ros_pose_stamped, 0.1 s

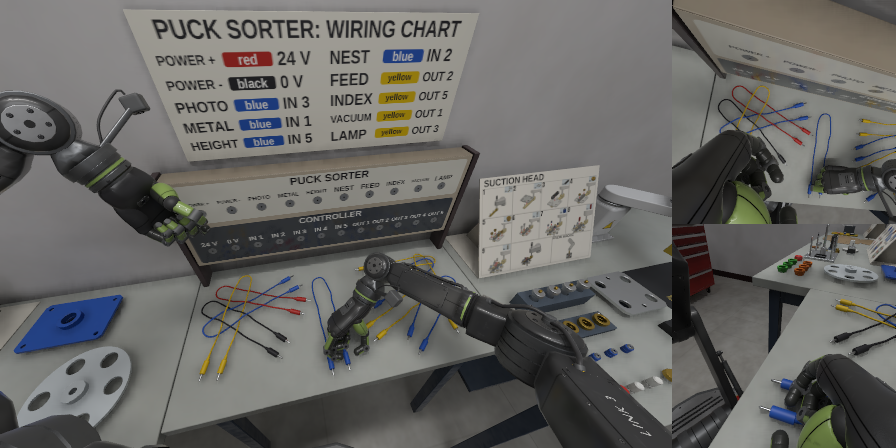R 328 41 3, -48 -23 -85, -46 89 2, 13, tips 17 27 107, 17 67 108, 6 43 74, -10 40 66, -21 39 60. L 351 300 331, -5 -87 -49, -37 -44 82, 13, tips 17 -27 107, 17 -67 108, 6 -43 74, -10 -40 66, -22 -39 60. Base. Head 13 40. Camera 105 22 598, 75 17 -64, 23 -97 0
right_pose: {position: {x: 0.3278, y: 0.0414, z: 0.0035}, orientation: {x: 0.232, y: -0.933, z: 0.056, w: 0.269}}
right_gripper: {position: 0.0132}
right_thumb: {thumb_x: 0.0168, thumb_y: 0.0271, thumb_z: 0.1068}
right_index: {index_x: 0.0174, index_y: 0.0670, index_z: 0.1076}
right_middle: {middle_x: 0.0061, middle_y: 0.0435, middle_z: 0.0741}
right_ring: {ring_x: -0.0098, ring_y: 0.0403, ring_z: 0.0659}
right_little: {little_x: -0.0209, little_y: 0.0392, little_z: 0.0597}
left_pose: {position: {x: 0.3511, y: 0.2999, z: 0.3313}, orientation: {x: 0.844, y: -0.175, z: 0.077, w: 0.501}}
left_gripper: {position: 0.0131}
left_thumb: {thumb_x: 0.0168, thumb_y: -0.0271, thumb_z: 0.1068}
left_index: {index_x: 0.0174, index_y: -0.0669, index_z: 0.1076}
left_middle: {middle_x: 0.0061, middle_y: -0.0435, middle_z: 0.0740}
left_ring: {ring_x: -0.0098, ring_y: -0.0404, ring_z: 0.0661}
left_little: {little_x: -0.0216, little_y: -0.0391, little_z: 0.0596}
base: {forward: 0.0000, left: 0.0000, turn_left: 0.000}
head: {pan: 0.228, tilt: 0.698}

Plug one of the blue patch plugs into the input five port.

right_pose: {position: {x: 0.3292, y: 0.0395, z: -0.0006}, orientation: {x: 0.230, y: -0.934, z: 0.065, w: 0.267}}
right_gripper: {position: 0.0130}
right_thumb: {thumb_x: 0.0168, thumb_y: 0.0270, thumb_z: 0.1068}
right_index: {index_x: 0.0167, index_y: 0.0666, index_z: 0.1077}
right_middle: {middle_x: 0.0060, middle_y: 0.0435, middle_z: 0.0742}
right_ring: {ring_x: -0.0099, ring_y: 0.0403, ring_z: 0.0652}
right_little: {little_x: -0.0214, little_y: 0.0391, little_z: 0.0590}
left_pose: {position: {x: 0.3513, y: 0.3001, z: 0.3311}, orientation: {x: 0.844, y: -0.175, z: 0.077, w: 0.500}}
left_gripper: {position: 0.0130}
left_thumb: {thumb_x: 0.0168, thumb_y: -0.0270, thumb_z: 0.1068}
left_index: {index_x: 0.0167, index_y: -0.0666, index_z: 0.1077}
left_middle: {middle_x: 0.0061, middle_y: -0.0435, middle_z: 0.0742}
left_ring: {ring_x: -0.0099, ring_y: -0.0405, ring_z: 0.0655}
left_little: {little_x: -0.0214, little_y: -0.0391, little_z: 0.0597}
base: {forward: -0.0001, left: 0.0000, turn_left: 0.000}
